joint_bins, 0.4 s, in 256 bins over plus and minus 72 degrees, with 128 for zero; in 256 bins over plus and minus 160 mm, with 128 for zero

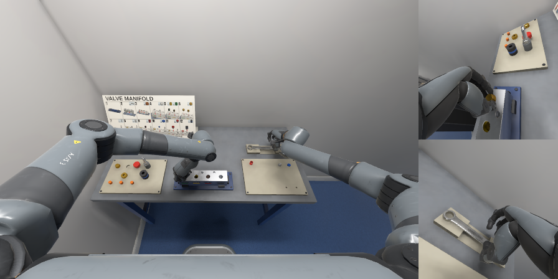R joints 35 56 -66 75 35 -29 53, 638 -350 61, -1 0 -100, 100 0 -1, 16, tips 18 24 107, 26 69 109, 6 44 75, -13 40 66. L joints 67 29 -98 86 86 -94 -159, 452 119 72, 0 0 -100, 61 -79 0, 17, tips 18 -30 123, 25 -63 124, 6 -65 125, -14 -43 56. Torso joints 868. Base. Head 0 52. Camera 126 0 753, 62 0 -78, 0 -100 0

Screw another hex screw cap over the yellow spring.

128 128 128 129 128 128 128 42 128 128 128 128 128 128 128 128 128 128 128 128 130 137 135 132 142 127 144 82 128 134 128 129 123 129 128 124 128 128 131 134 127 128 128 128 128 128
